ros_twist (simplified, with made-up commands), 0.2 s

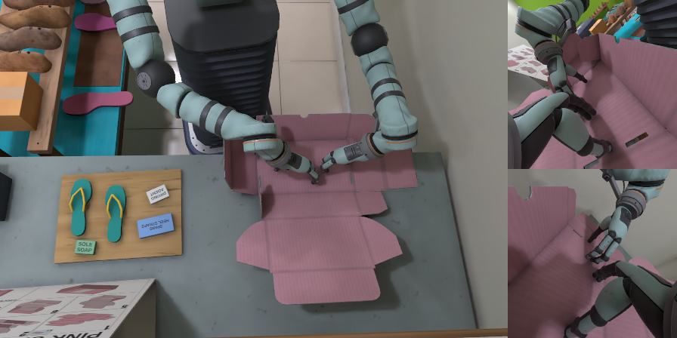R 552 107 13, 5 1 -100, 44 90 3, 81, tips 13 -9 103, 18 89 104, 4 90 105. L 548 220 19, 0 0 -100, -7 100 0, 49, tips 13 -9 105, 18 -70 105, 3 -70 105. Base. Camera 857 -96 981, -33 10 -94, 18 98 4

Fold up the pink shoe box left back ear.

right_twist: {linear: {x: 0.000, y: -0.002, z: 0.000}, angular: {x: 0.00, y: 0.00, z: 0.00}}
right_gripper: {position: 0.081}
right_thumb: {thumb_x: -0.002, thumb_y: -0.005, thumb_z: -0.005}
right_index: {index_x: 0.000, index_y: 0.000, index_z: 0.000}
right_middle: {middle_x: 0.000, middle_y: 0.000, middle_z: 0.000}
left_twist: {linear: {x: 0.000, y: 0.018, z: 0.043}, angular: {x: -0.01, y: 0.01, z: 0.13}}
left_gripper: {position: 0.049}
left_thumb: {thumb_x: 0.000, thumb_y: 0.000, thumb_z: 0.000}
left_index: {index_x: 0.000, index_y: 0.000, index_z: 0.000}
left_middle: {middle_x: 0.000, middle_y: 0.000, middle_z: 0.000}
cmd_vel: {linear: {x: 0.000, y: 0.000}, angular: {z: 0.00}}
